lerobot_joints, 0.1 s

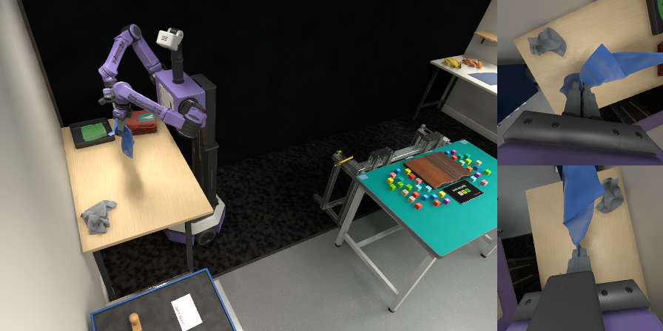R joints 161 22 42 113 5 -53 -31, 415 6 1212, 7 51 -86, 99 -14 1, 2. L joints 128 58 83 106 74 121 -30, 458 224 1250, 14 -12 -98, -63 -77 0, 8. Torso joints 810. Base. Camera 761 1651 2219, -47 -60 -65, -83 56 8
{"right_j1.pos": 161.1, "right_j2.pos": 22.1, "right_j3.pos": 42.1, "right_j4.pos": 113.0, "right_j5.pos": 5.4, "right_j6.pos": -52.8, "right_j7.pos": -30.8, "right_grip.pos": 2, "left_j1.pos": 128.4, "left_j2.pos": 58.1, "left_j3.pos": 82.9, "left_j4.pos": 106.2, "left_j5.pos": 73.5, "left_j6.pos": 121.1, "left_j7.pos": -30.0, "left_grip.pos": 8, "t1.pos": 809.6, "forward.pos": 0.0, "left.pos": 0.0, "turn_left.pos": 0.0}

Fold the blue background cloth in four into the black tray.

{"right_j1.pos": 161.1, "right_j2.pos": 20.1, "right_j3.pos": 43.3, "right_j4.pos": 109.8, "right_j5.pos": 5.0, "right_j6.pos": -60.2, "right_j7.pos": -26.1, "right_grip.pos": 0, "left_j1.pos": 127.1, "left_j2.pos": 59.5, "left_j3.pos": 83.1, "left_j4.pos": 107.6, "left_j5.pos": 74.0, "left_j6.pos": 118.7, "left_j7.pos": -31.3, "left_grip.pos": 4, "t1.pos": 810.1, "forward.pos": 0.0, "left.pos": 0.0, "turn_left.pos": 0.0}
